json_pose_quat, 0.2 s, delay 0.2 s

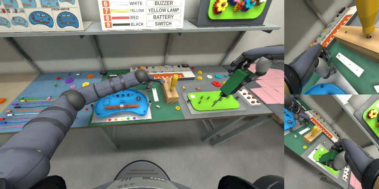R 419 -361 301, -1 0 -100, 97 23 -1, 36, tips 14 21 124, 20 71 125, 4 71 126, -13 71 121, -28 67 109. L 614 -57 50, 7 -7 -99, -94 33 -9, 7, tips 17 -31 106, 18 -63 108, 7 -43 74, -10 -41 66, -21 -39 60. Base. Head 0 49. Camera 129 -1 534, 66 0 -75, 0 -100 0
{"right": {"position": [0.419, -0.361, 0.301], "rotation": [0.003, -0.622, -0.783, 0.002], "gripper": 0.036, "thumb": [0.014, 0.021, 0.124], "index": [0.020, 0.071, 0.125], "middle": [0.004, 0.071, 0.126], "ring": [-0.013, 0.071, 0.121], "little": [-0.028, 0.067, 0.109]}, "left": {"position": [0.614, -0.057, 0.050], "rotation": [0.008, -0.579, 0.814, -0.049], "gripper": 0.007, "thumb": [0.017, -0.031, 0.106], "index": [0.018, -0.063, 0.108], "middle": [0.007, -0.043, 0.074], "ring": [-0.010, -0.041, 0.066], "little": [-0.021, -0.039, 0.060]}, "base": [0.000, 0.000, 0.000], "head": [0.000, 0.851]}

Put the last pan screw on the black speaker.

{"right": {"position": [0.419, -0.361, 0.302], "gripper": 0.020, "thumb": [0.016, 0.064, 0.106], "index": [0.020, 0.047, 0.118], "middle": [0.005, 0.058, 0.121], "ring": [-0.012, 0.065, 0.120], "little": [-0.027, 0.067, 0.109]}, "left": {"position": [0.636, -0.088, 0.029], "rotation": [0.017, -0.479, 0.877, -0.039], "thumb": [0.018, -0.031, 0.106], "middle": [0.007, -0.043, 0.073]}, "head": [0.002, 0.848]}
